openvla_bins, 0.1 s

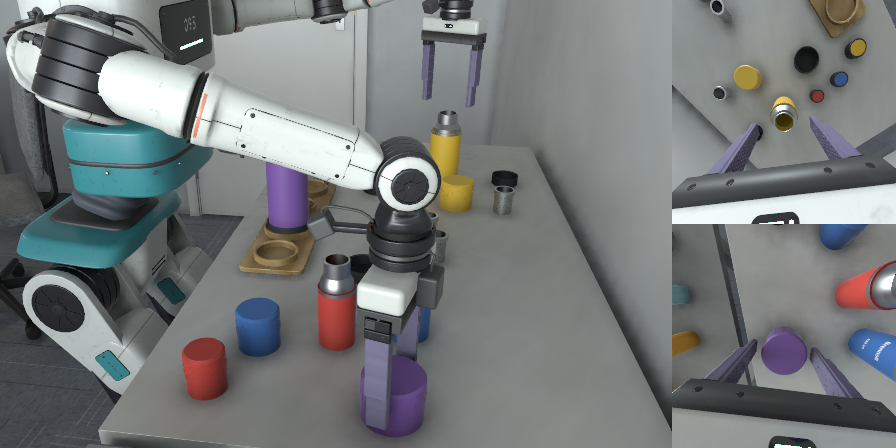R 66 185 678, 0 90 43, 39 -40 83, 98. L 247 -279 1290, 0 90 43, -79 -27 56, 94. Base. Camera 501, 0 -90 -43

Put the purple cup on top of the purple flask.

128 129 128 128 128 128 196 128 128 128 128 128 128 188 128 128 128
